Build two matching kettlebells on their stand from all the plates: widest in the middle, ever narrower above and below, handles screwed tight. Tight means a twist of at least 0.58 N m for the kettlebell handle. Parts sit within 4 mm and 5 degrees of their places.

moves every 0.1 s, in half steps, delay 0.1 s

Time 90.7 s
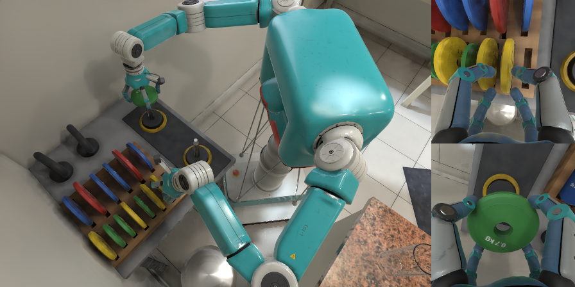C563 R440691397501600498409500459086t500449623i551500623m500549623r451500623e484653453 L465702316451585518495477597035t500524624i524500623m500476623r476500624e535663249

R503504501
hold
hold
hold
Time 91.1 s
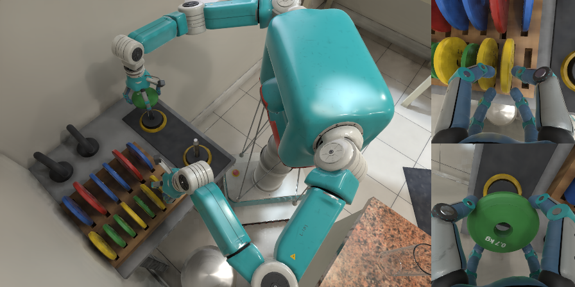C563 R440693398501600498409500459086t500449623i551500623m500549623r451500623e484654454 L465702316451585518495477597035t500524624i524500623m500476623r476500624e535663249

hold
hold
R502488499
hold
hold
R503492501
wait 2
R503496501 L501502502
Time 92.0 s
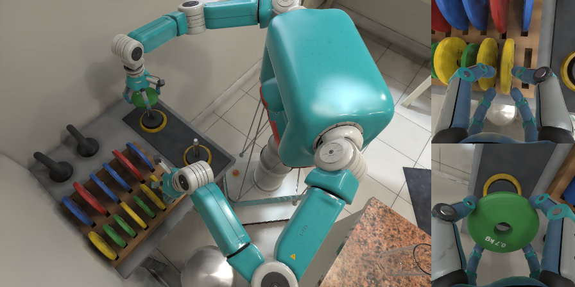C563 R440693398501600498409500459086t500449623i551500623m500549623r451500623e484654453 L465702316451585518495477597035t500524624i524500623m500476623r476500624e535663249

R502500499 L497510504
R500508500 L493518508
R503514501 L491522509
R503520501e502506504 L491524509
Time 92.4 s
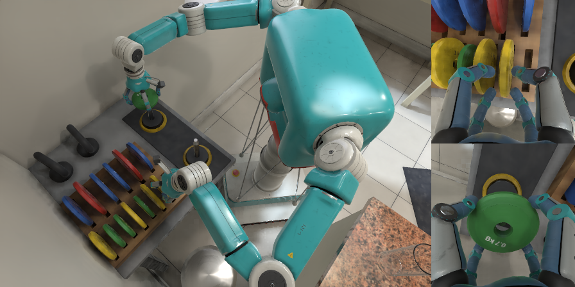C563 R439695398501600498409500459086t500449623i551500623m500549623r451500623e484655453 L464705317451585518495477597035t500524624i524500623m500476623r476500624e534664250

R503520501 L490524510
R501520502 L490520507
R503522501 L494516506
R503524501 L497510504
